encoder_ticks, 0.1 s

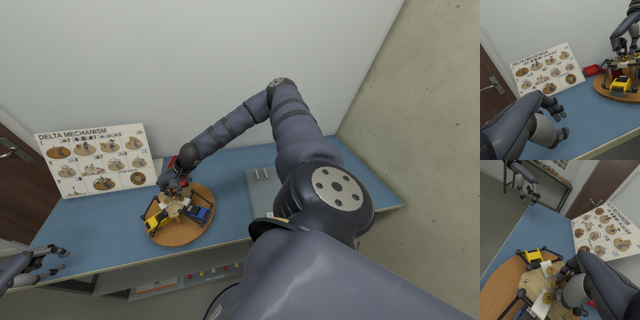R joints 98 59 -124 116 55 -32 51, 492 -195 132, -5 9 -99, 89 46 -1, 6, tips 16 32 124, 15 63 125, 6 43 73, -10 41 65, -21 39 59. L joints 44 39 -51 74 106 -45 -40, 612 144 101, -1 -47 -88, -68 65 -34, 16, tips 15 -31 124, 24 -62 125, 6 -63 125, -10 -40 66, -21 -39 59. Torso joints 799. Base. Head -55 46. Camera 96 -66 662, 40 -58 -72, -82 -57 0
3161,2721,640,3373,2674,1684,2631,6,16,32,124,15,63,125,6,43,73,-10,41,65,-21,39,59,2547,2493,1472,2888,3251,1541,1593,16,15,-31,124,24,-62,125,6,-63,125,-10,-40,66,-21,-39,59,799,0,0,2048,1417,2568

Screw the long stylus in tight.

3226,2694,559,3329,2871,1779,2376,8,14,30,125,15,63,125,6,44,74,-10,41,65,-21,39,59,2547,2493,1472,2889,3250,1541,1593,17,15,-31,125,24,-63,125,6,-63,125,-10,-40,66,-21,-39,59,799,0,0,2048,1417,2568
